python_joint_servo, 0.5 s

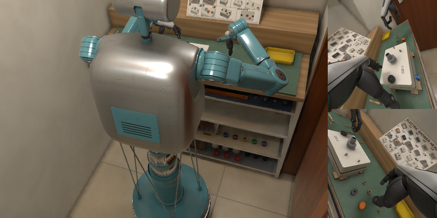R joints 42 44 -36 115 44 -79 25, 499 -216 978, 0 0 -100, 94 34 0, 25, tips 15 19 124, 16 75 126, 6 44 74. L joints 44 14 -21 94 46 -92 -24, 529 113 976, 0 0 -100, -57 82 0, 96, tips 15 12 123, 21 -106 124, 4 -106 125. Torso joints 350. Base. Camera -765 -413 1984, 60 29 -74, 32 -94 -10
right.servo_j([0.734, 0.776, -0.628, 2.008, 0.769, -1.380, 0.445])
right.gripper.move(0.025)
right.move_thumb(0.015, 0.019, 0.124)
right.move_index(0.016, 0.075, 0.126)
right.move_middle(0.006, 0.044, 0.074)
left.servo_j([0.762, 0.236, -0.359, 1.645, 0.795, -1.598, -0.418])
left.gripper.move(0.096)
left.move_thumb(0.015, 0.012, 0.123)
left.move_index(0.021, -0.106, 0.124)
left.move_middle(0.004, -0.106, 0.125)
torso.move(0.350)
base.move(0.000, 0.000, 0.000)

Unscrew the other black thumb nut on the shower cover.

right.servo_j([0.732, 0.776, -0.629, 2.006, 0.767, -1.377, 0.444])
right.move_thumb(0.016, 0.019, 0.124)
left.servo_j([0.821, 0.219, -0.410, 1.523, 0.887, -1.572, -0.573])
torso.move(0.351)
